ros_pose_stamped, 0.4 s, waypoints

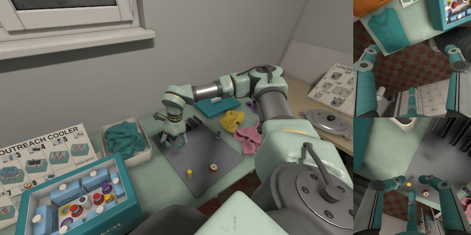R 437 -310 201, 2 2 -100, -12 -99 -2, 33, tips 0 -24 146, 21 12 147, -21 12 147. L 412 465 542, 0 0 -100, 0 -100 0, 142, tips 0 82 147, 71 -41 147, -71 -41 147. Base. Head -38 41. Camera 92 -52 731, 59 -46 -66, -62 -79 0
right_pose: {position: {x: 0.4369, y: -0.3097, z: 0.2009}, orientation: {x: -0.998, y: 0.060, z: -0.008, w: 0.011}}
right_gripper: {position: 0.0329}
right_thumb: {thumb_x: 0.0000, thumb_y: -0.0244, thumb_z: 0.1464}
right_index: {index_x: 0.0212, index_y: 0.0122, index_z: 0.1468}
right_middle: {middle_x: -0.0213, middle_y: 0.0123, middle_z: 0.1466}
left_pose: {position: {x: 0.4117, y: 0.4649, z: 0.5417}, orientation: {x: 1.000, y: 0.000, z: -0.001, w: 0.001}}
left_gripper: {position: 0.1421}
left_thumb: {thumb_x: 0.0000, thumb_y: 0.0820, thumb_z: 0.1466}
left_index: {index_x: 0.0711, index_y: -0.0410, index_z: 0.1465}
left_middle: {middle_x: -0.0711, middle_y: -0.0410, middle_z: 0.1465}
base: {forward: 0.0000, left: 0.0000, turn_left: 0.000}
head: {pan: -0.665, tilt: 0.720}

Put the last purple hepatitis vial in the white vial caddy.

right_pose: {position: {x: 0.4301, y: -0.4755, z: 0.1617}, orientation: {x: -0.998, y: 0.059, z: -0.004, w: 0.005}}
right_thumb: {thumb_x: 0.0000, thumb_y: -0.0245, thumb_z: 0.1464}
right_index: {index_x: 0.0213, index_y: 0.0123, index_z: 0.1467}
right_middle: {middle_x: -0.0209, middle_y: 0.0120, middle_z: 0.1465}
left_pose: {position: {x: 0.4118, y: 0.4646, z: 0.5417}, orientation: {x: 1.000, y: 0.000, z: -0.001, w: 0.001}}
head: {pan: -0.662, tilt: 0.720}
